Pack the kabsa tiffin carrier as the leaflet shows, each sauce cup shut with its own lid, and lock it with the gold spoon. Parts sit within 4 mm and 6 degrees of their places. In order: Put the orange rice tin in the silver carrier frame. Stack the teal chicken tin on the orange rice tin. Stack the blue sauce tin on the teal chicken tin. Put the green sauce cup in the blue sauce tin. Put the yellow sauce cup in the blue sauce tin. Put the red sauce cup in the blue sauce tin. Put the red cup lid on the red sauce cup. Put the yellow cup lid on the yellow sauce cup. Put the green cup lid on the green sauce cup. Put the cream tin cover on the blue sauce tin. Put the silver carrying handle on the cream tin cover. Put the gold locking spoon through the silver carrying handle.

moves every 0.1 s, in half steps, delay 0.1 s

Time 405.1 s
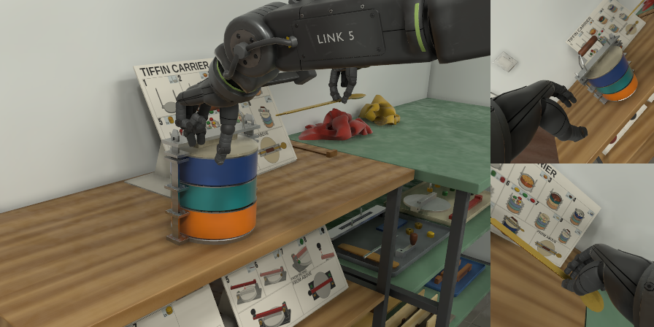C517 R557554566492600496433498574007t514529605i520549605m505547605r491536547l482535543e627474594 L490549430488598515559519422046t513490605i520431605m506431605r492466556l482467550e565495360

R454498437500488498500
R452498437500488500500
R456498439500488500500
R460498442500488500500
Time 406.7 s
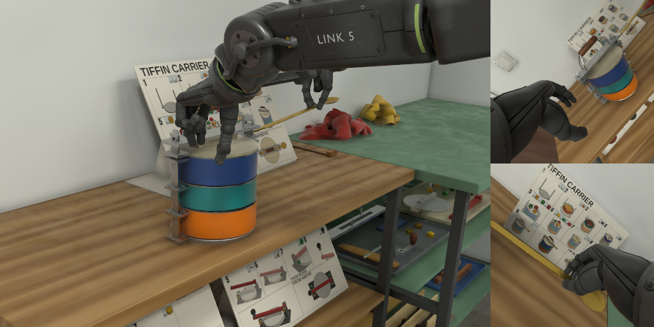C517 R540554544494600495422498563007t513529605i520549605m505548605r491536547l482535543e601476587 L490549430488598515559519422046t513490605i520431605m506431605r492466556l482467550e565496359

R503500496491496509500
R501500496490496511500t498511496i499497499m500491496
R499500496490496511500t500508497m500495498
R497502494i499496499
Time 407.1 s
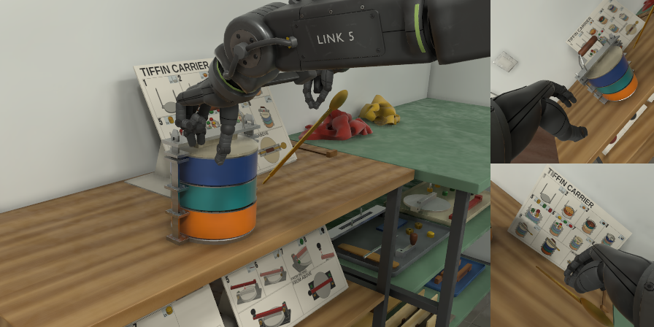C517 R540555544490599491421498562000t514537603i519545604m504543603r491536547l482535543e603477588 L490549430488598515559519422046t513490605i520431605m506431605r492466556l482467550e565496359

R495502489t499496502i501501501m501502502r501498509l501498507
R494502487t499499502i501498501m501500502
R493500489i501497501
R495500493t499500500i500499500m500499500l500500502
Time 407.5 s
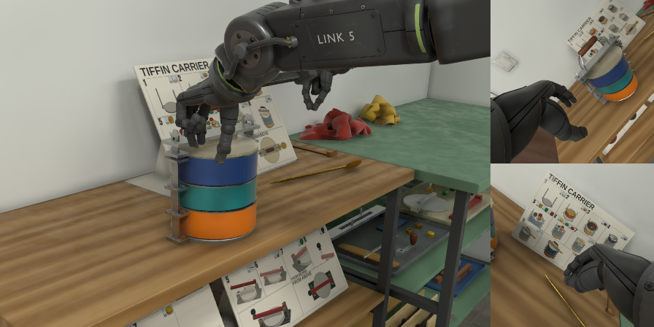C517 R539555542487598487421497561000t513536603i519545605m505543604r492534551l482533546e603477588 L490549430488598515559519422046t513490605i520431605m506431605r492466556l482467550e565496359

Rt500507497i499496498m499496498r500500499l499500500
Rt501512496i498493497m499494497r499500497l500500498
Rt501515495i499494497m499493497
Rr500500498l501500498
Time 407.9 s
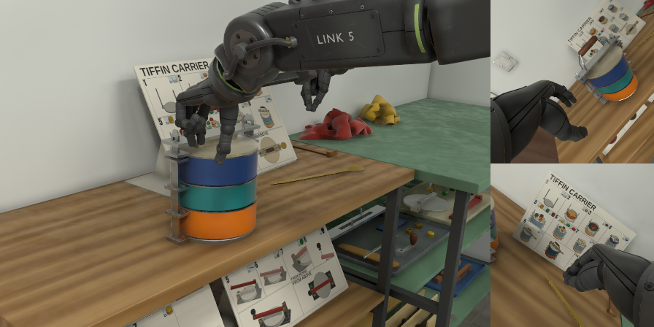C517 R538555541487598487421497561000t513535604i519542605m505542605r492534555l482533550e602478587 L490549430488598515559519422046t513490605i520431605m506431605r492466556l482467550e565496359

Rt501511496i499497498m500496498r500500498l501500498
Rt501508497i499498499m501498499r500500498
Rt501507498r500500498l500500498
Rr500501499l500501499
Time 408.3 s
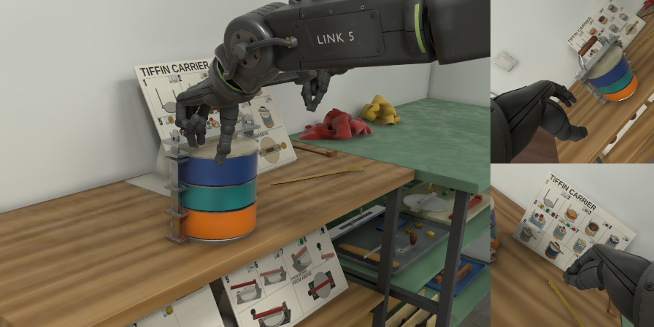C517 R538555541487598487421497561000t512537604i520540605m505541605r492534551l483533547e602478587 L490549430488598515559519422046t513490605i520431605m506431605r492466556l482467550e565496359

Rt501507498
Rt501506498i500499499m500499499r500500501l500500501
Rt500505499r500500502l500500502
Ri500499500
Rt500506498r500500502l500500502
Rt500505498
hold
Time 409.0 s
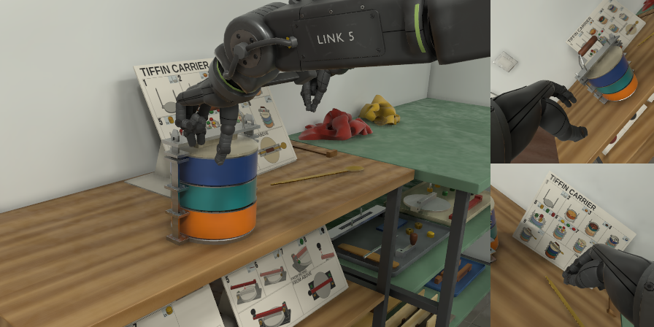C517 R538555541487598487421497561000t513536605i521542606m506542605r492534553l482533548e602478587 L490549430488598515559519422046t513490605i520431605m506431605r492466556l482467550e565496359

Rt500506498
Rt500507498i499497499m499497499
Rr500500499l500500499
Rt500506498
Rt500505498i499498499m500498499
Rr500500501
Rr500500501l500500501
Ri499498499
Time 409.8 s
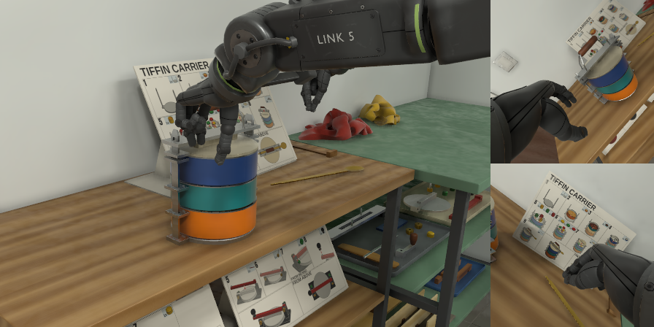C517 R538555541487598487421497561000t512536605i520541605m505542605r492534553l482533548e602478587 L490549430488598515559519422046t513490605i520431605m506431605r492466556l482467550e565496359

Rt501507498m500497499
Rr500500499l501500499
Rt501507498
Rt501504499i500499500m500499499
Rr500500501l500500501
hold
Rt500505498m500498499
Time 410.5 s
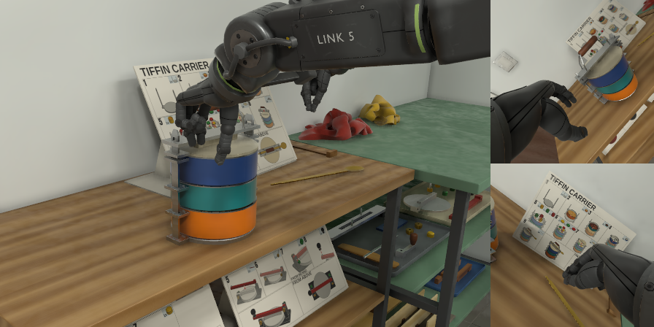C517 R538555541487598487421497561000t513536605i520542605m505542605r492534553l482533548e602478587 L490549430488598515559519422046t513490605i520431605m506431605r492466556l482467550e565496359

Rt500505498i499498499
Rt500505498
Rt500507498i499497499m500497499
Rr500500499l500500499
hold
Rt500503499i499499500m500499499
Rr500500501l500500501
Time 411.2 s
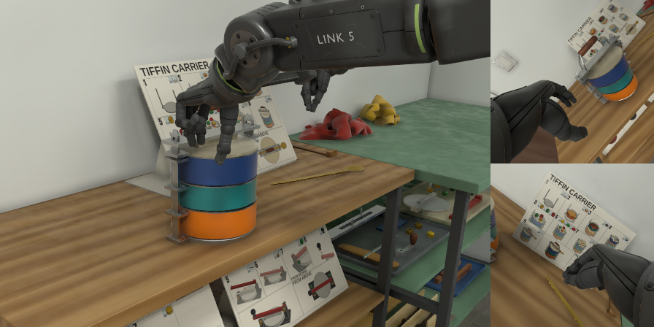C517 R538555541487598487421497561000t513536605i520542605m506542605r492534553l482533548e602478587 L490549430488598515559519422046t513490605i520431605m506431605r492466556l482467550e565496359

Rt500503499
Rt500505498m499498499
Rt500506498i500498499
Rm499497499
Rt501508498i499497499r500500499l500500499
Rr500500498
Rt501505498i500499499m500498499
Ri500499499r499500500
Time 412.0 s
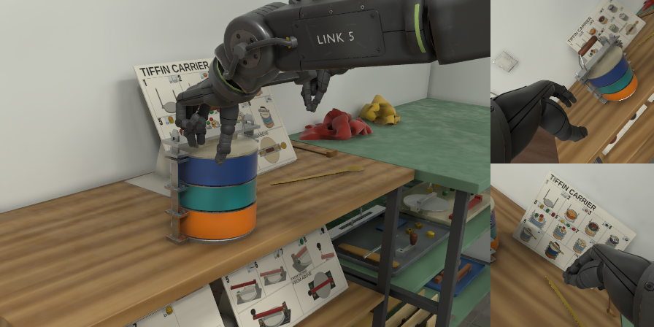C517 R538555541487598487421497561000t512536605i520541605m505542605r492534554l482533548e602478587 L490549430488598515559519422046t513490605i520431605m506431605r492466556l482467550e565496359

Rt500503498m500499499r500500501l500500501
Rt501507498i499498499m500498499
Rt501510497i499497499m500496498r500500499l501500500
Rt501511497r500500498l501500498
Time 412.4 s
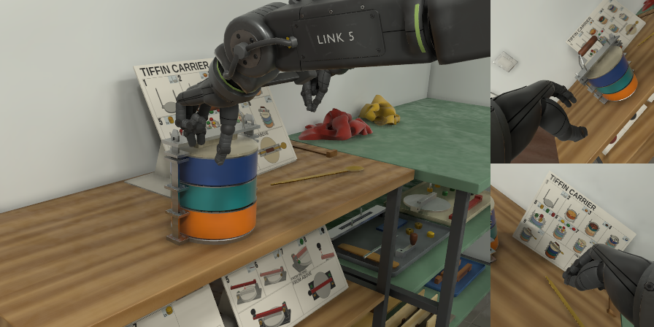C517 R538555541487598487421497561000t512536605i520540605m505542605r492534553l482533549e602478587 L490549430488598515559519422046t513490605i520431605m506431605r492466556l482467550e565496359

Rt501507498i499499500m500498499
Rt501504498i499499499l500500499
Ri499499499r500500501l500500501
Rt501506498i499497499m500497499
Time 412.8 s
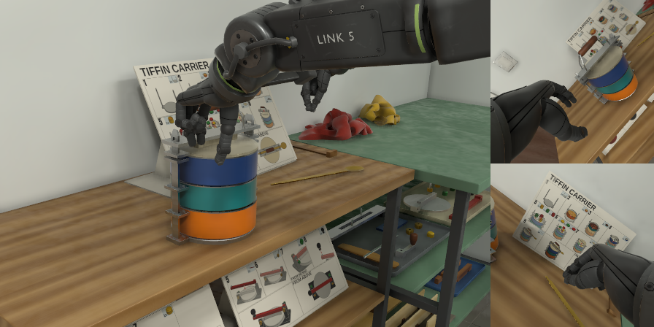C517 R538555541487598487421497561000t513537604i520542605m505542605r492534551l482533547e602478587 L490549430488598515559519422046t513490605i520431605m506431605r492466556l482467550e565496359

Rt501514495i498493498m500494497r500500499l500500499
Rm500497498
Rt500505499i500503501m499494495
Rt499484503i500520503m498489483r500500501
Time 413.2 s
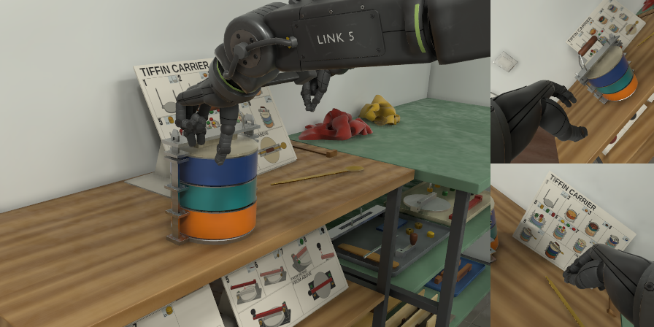C517 R538555541487598487421497561000t513538604i520542606m506542605r492534551l482533546e602478587 L490549430488598515559519422046t513490605i520431605m506431605r492466556l482467550e565496359

Rt498465502i496537501m498489469l500500501
Rt497459500i495539498m500496463r500499503l500500502
Rt500469498i495526497m501504476l500500503
Rt501480496i495515496r500500502
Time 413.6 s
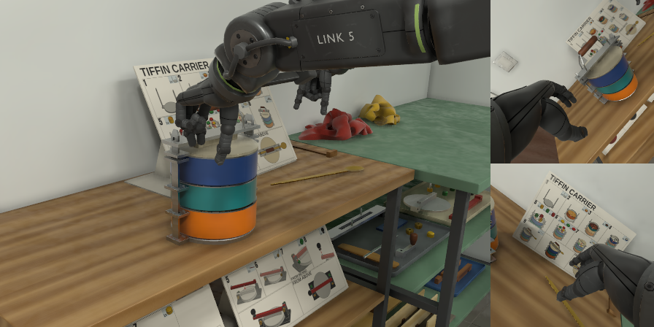C517 R538555541487598487421497561039t511504607i516580607m504532570r492533553l482533548e602478587 L490549430488598515559519422046t513490605i520431605m506431605r492466556l482467550e565496359

Rr500500502
Rm500502498
Rr500500501l500499501
Rt500499500
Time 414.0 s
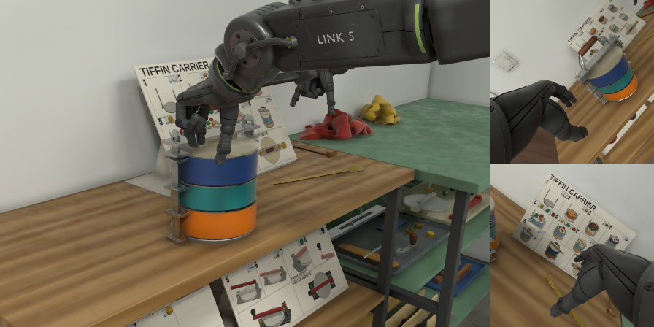C517 R538555541487598487421497561059t512490603i512588604m505537563r492533555l482533549e602478587 L490549430488598515559519422046t513490605i520431605m506431605r492466556l482467550e565496359

hold
R504500501t500508500i500495501
R505504505500502500500t500511497i500490497
R510512512500504498500t500512494i500488492
R517522521503508496500t500512488i500490489
R526534530505512495500t501512489i501491488
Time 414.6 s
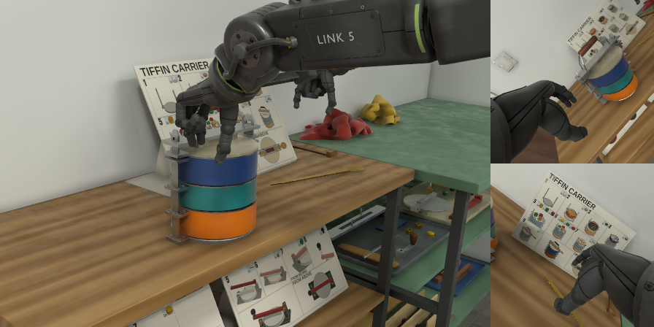C517 R539556542487598487421497562043t512501601i512576603m505537563r492533555l482532550e602478587 L490549430488598515559519422046t513490605i520431605m506431605r492466556l482467550e565496359

R533542539505516495500t501512492i501490493
R534548543505520493500t501510497i501490497e506514499
R532552545505520493500t500505499i501490499
R530556547505520493500t500503500i500495500
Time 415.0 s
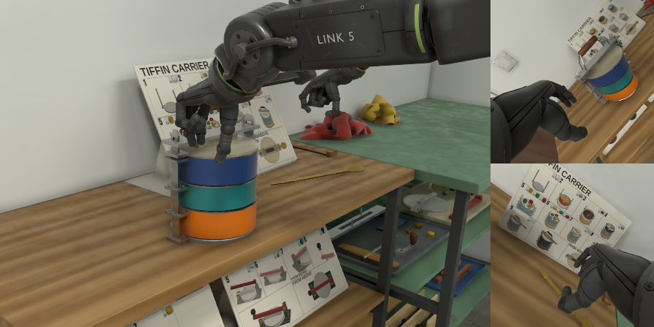C517 R542561547489599490426498567025t513513591i513566592m505537563r492533555l482532550e604480588 L490549430488598515559519422046t513490605i520431605m506431605r492466556l482467550e565496359

R532558547505520493500i501496500
R534556547505520491500i500498500
R534552547507518491500t500502500
R534554545507518491500t501504500e497518494
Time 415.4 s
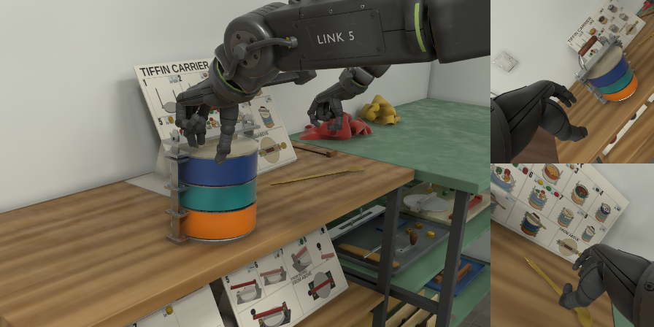C517 R548572556493600494435500576017t514518591i514558592m505537563r492533555l482532550e605484587 L490549430488598515559519422046t513490605i520431605m506431605r492466556l482467550e565495359

R536556547507520493500t500502499i500497499m500500499
R534558545505520493500t500501500i500499500
R532562543505518493500i500499500
R526560534503512494500t501504499i501496499m500500499r500501499l501501499
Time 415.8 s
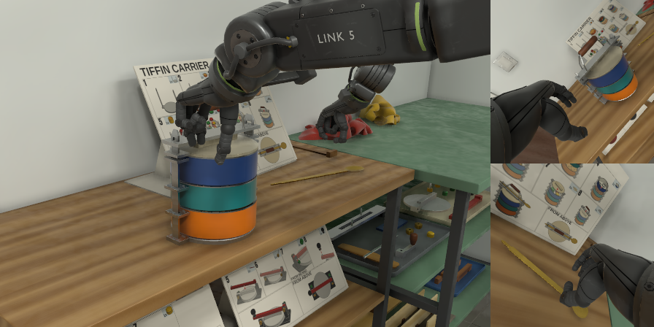C517 R554582564498600499444500583013t514521590i514556591m505537562r492533555l482532550e606487586 L490549430488598515559519422046t513490605i520431605m506431605r492466556l482467550e565495360

R523556523t500501500i500501500m500500501r500501500l501500500e488526486
R516548512i500501500
R513536506r500500501
R508522503
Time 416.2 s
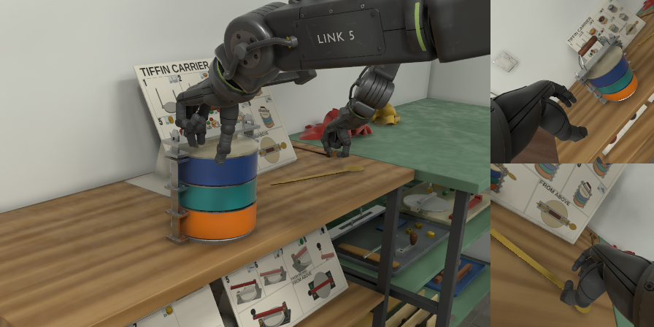C517 R558592569500600500448500586011t514522590i515556591m505537562r492534555l482533550e604491585 L490549430488598515559519422046t513490605i520431605m506431605r492466556l482467550e565495360

R504510501
hold
hold
hold
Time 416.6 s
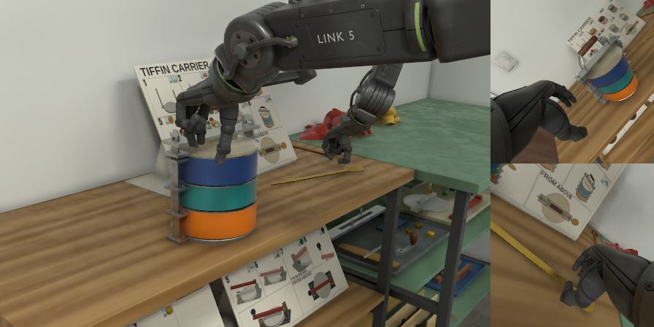C517 R558595569500600500448500586012t514522590i515557591m505537563r492534556l483532550e604493584 L490549430488598515559519422046t513490605i520431605m506431605r492466556l482467550e565495360

R502500500
R502502500
R502506500
R502510498
R502516498
R500518498
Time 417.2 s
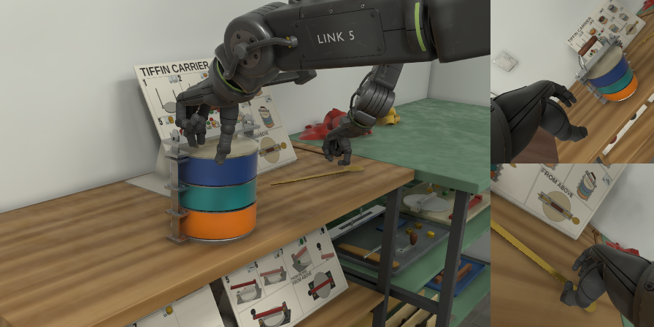C517 R559596569500600500448500586012t514522590i515557591m505537563r492534556l483532550e604494583 L490549430488598515559519422046t513490605i520431605m506431605r492466556l482467550e565495360

R500522500e499522490
R500522500
R500522500
R500518500
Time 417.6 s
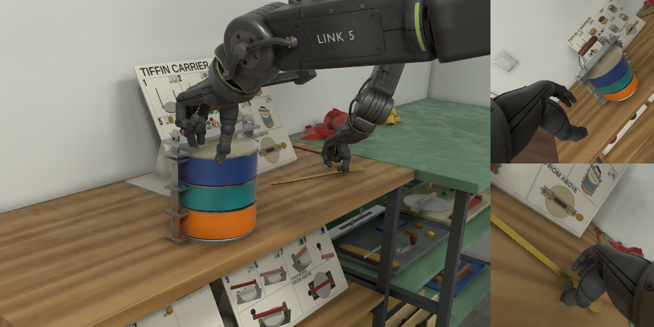C517 R558600569500600500448500586012t514522590i515557591m505537563r492534556l483532550e603497582 L490549430488598515559519422046t513490605i520431605m506431605r492466556l482467550e565495360

R500512500
hold
hold
hold
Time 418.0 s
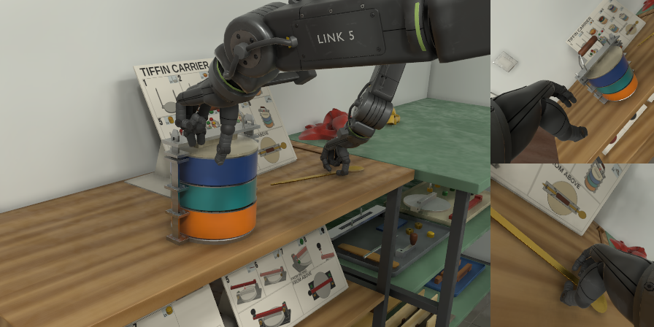C517 R558602569500600500448500586012t514522590i515557591m505537563r492534556l483532550e603498581 L490549430488598515559519422046t513490605i520431605m506431605r492466556l482467550e565495360

hold
R502500500
hold
R502502498
R502502498
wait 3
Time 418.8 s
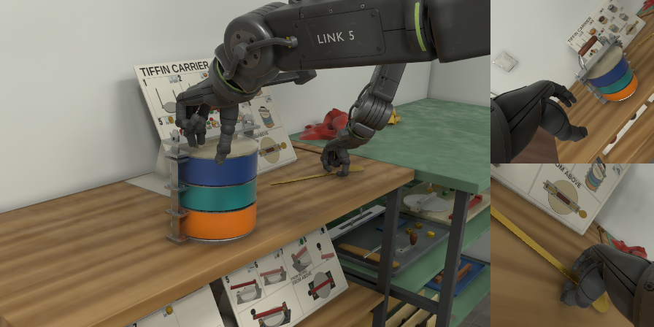C517 R558603569500600500448500586012t514522590i515557591m505537563r492534556l483532550e603499581 L490549430488598515559519422046t513490605i520431605m506431605r492466556l482467550e565495360

Rt500505500i500496500
hold
Ri500495500
Rt501502500i501495500
Ri501495500
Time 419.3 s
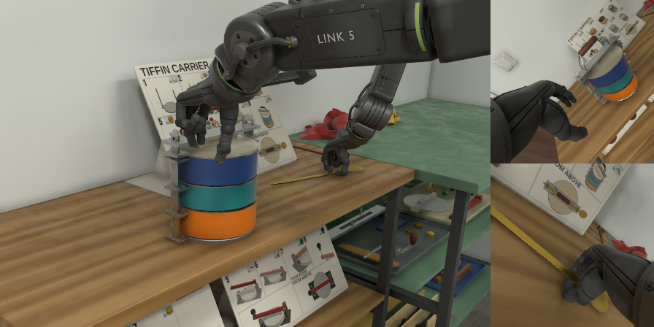C517 R558603569500600500448500586006t514526590i515553591m505537562r492534556l483532550e603499581 L490549430488598515559519422046t513490605i520431605m506431605r492466556l482467550e565495360

Rt500501500i500495500
Rt500502500i499500500
Rt500503500i500501500
Rt500500499i500498499r500500499
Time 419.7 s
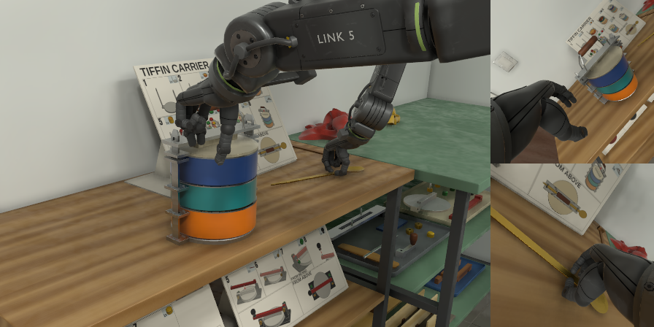C517 R558603569500600500448500586003t515528591i515550592m505537562r492534556l483532550e603499581 L490549430488598515559519422046t513490605i520431605m506431605r492466556l482467550e565495360

Rt500502498i501494498m500500498r500500498l500500498
Rt500503498m500500497r500500497
Rt501505498i501495498
Rt501504499m500500497r500500498l501500498
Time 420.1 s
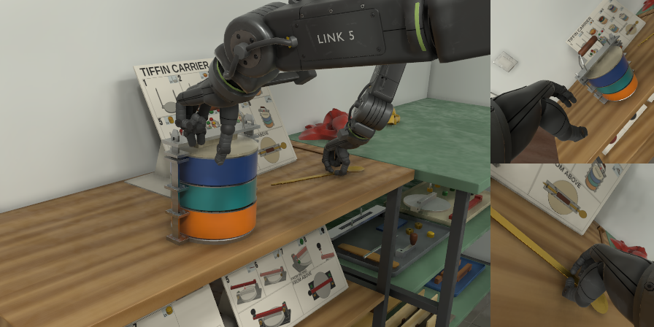C517 R558603569500600500448500586002t514528590i515548591m505537561r492534554l482532549e603499581 L490549430488598515559519422046t513490605i520431605m506431605r492466556l482467550e565495360

Rr500500498
Rm500500497r500500498l500500498
R502498500r500500498l500500498
R502496498
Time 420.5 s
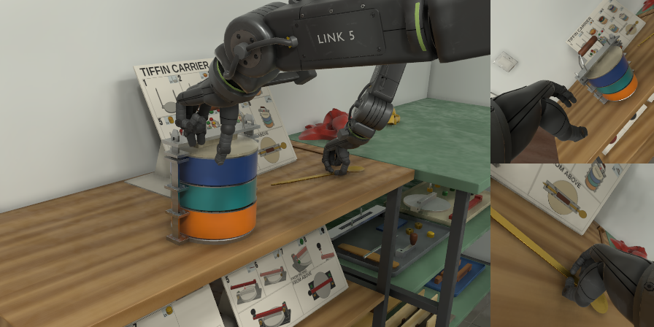C517 R558603569500600500448500586001t515528590i516548591m505537557r492534551l483533546e603499581 L490549430488598515559519422046t513490605i520431605m506431605r492466556l482467550e565495360

R502492498m500500498r499501498l500501499
R502490500
R502490502
R502490502
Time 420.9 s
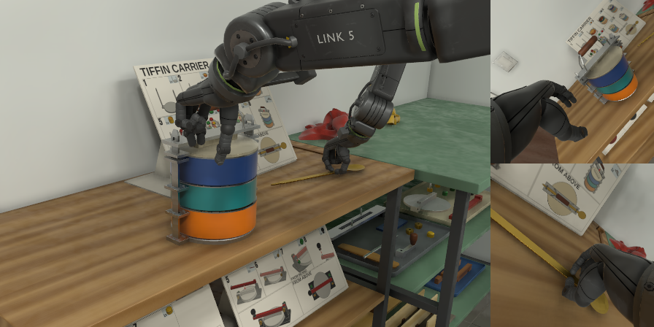C517 R558602569500600500448500586001t515528590i516548591m505537555r492534549l482533545e603498581 L490549430488598515559519422046t513490605i520431605m506431605r492466556l482467550e565495360

R502490500
R502490498
Rt500506497i500496499m500501500r500501499l500501499
hold
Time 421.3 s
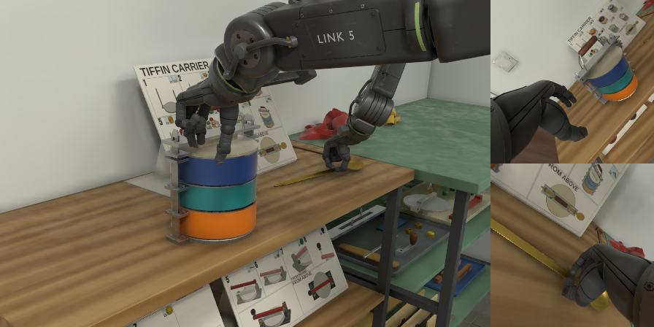C517 R558600569500600500448500586001t515528591i516546591m505537555r491535549l482534545e604497582 L490549430488598515559519422046t513490605i520431605m506431605r492466556l482467550e565495360

Rm500501499r500501498l500501499
hold
hold
R502500500
R502502500
